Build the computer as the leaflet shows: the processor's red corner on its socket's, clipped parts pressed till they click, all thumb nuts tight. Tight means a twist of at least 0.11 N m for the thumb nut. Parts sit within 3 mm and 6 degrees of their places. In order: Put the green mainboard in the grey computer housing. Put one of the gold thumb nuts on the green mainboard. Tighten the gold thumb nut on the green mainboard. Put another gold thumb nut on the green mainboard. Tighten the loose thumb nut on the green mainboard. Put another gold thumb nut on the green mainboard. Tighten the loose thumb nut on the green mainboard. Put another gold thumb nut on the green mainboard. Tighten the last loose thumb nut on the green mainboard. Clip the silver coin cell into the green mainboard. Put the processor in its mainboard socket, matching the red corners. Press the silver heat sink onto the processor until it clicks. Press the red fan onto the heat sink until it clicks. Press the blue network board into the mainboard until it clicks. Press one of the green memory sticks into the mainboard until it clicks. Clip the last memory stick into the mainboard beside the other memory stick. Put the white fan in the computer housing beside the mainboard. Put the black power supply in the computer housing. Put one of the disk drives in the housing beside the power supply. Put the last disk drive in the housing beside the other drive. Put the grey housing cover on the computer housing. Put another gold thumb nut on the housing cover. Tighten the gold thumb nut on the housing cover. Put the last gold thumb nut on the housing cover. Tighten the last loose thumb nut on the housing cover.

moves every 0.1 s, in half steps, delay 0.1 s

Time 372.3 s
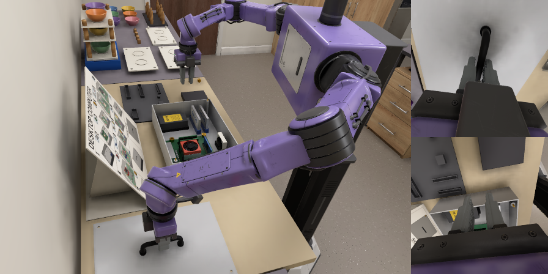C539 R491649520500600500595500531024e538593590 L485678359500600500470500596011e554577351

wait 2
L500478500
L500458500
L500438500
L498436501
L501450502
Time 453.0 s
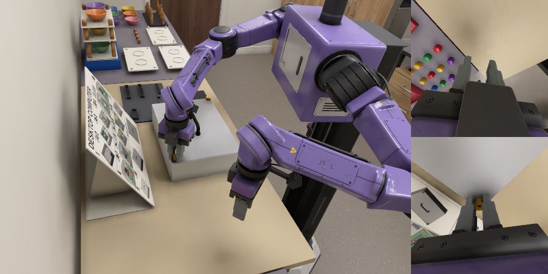C539 R488662422500600500585500448016e520595498 L532644361500600500548500587030e613602342

R498498497500648500500
R498498497500650500500e500486500
R496498498500648500500
R496498498501648502500
R496498498501648502500e502482496
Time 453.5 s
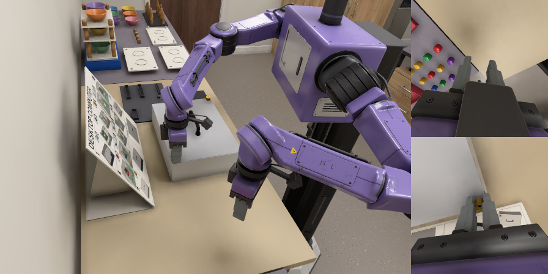C539 R488662422501600500498500400016e520592498 L532644361500600500548500587030e613602342

R497498500501650502500
R497498500501624502500
R497498500500580500500
hold
hold
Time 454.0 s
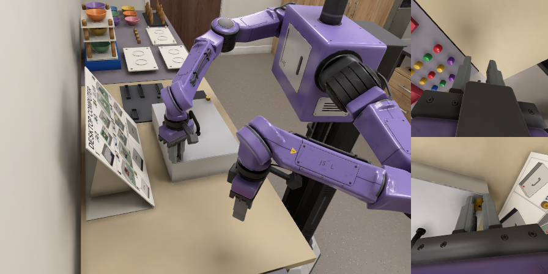C539 R488662421500600500425500434016e520589497 L532644361500600500548500587030e613601343

hold
hold
R497498500500500500514
R497498500500498500508
hold
